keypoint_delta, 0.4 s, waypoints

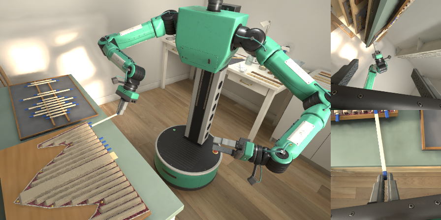R -180 573 775, -34 87 -37, -74 0 67, 7. L 231 501 513, -93 8 36, -27 -82 -50, 110. Base. Camera 628, 5 57 82, 100 -8 0

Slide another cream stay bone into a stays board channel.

R449500444494500504505500495 L500500500 B500500500
